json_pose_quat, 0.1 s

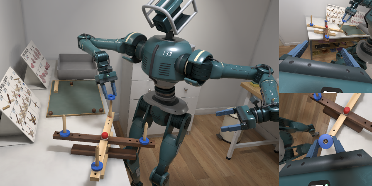R 316 -129 237, 6 48 -88, 99 -14 0, 46. L 209 426 302, 49 -79 -37, -85 -53 0, 110. Base. Camera 1080 637 796, -72 -54 -44, -64 76 10
{"right": {"position": [0.316, -0.129, 0.237], "rotation": [0.164, -0.730, -0.637, -0.186], "gripper": 0.046}, "left": {"position": [0.209, 0.426, 0.302], "rotation": [0.272, 0.725, -0.403, 0.489], "gripper": 0.110}, "base": [0.000, 0.000, 0.000]}

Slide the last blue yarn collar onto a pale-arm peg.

{"right": {"position": [0.315, -0.127, 0.227], "gripper": 0.036}}
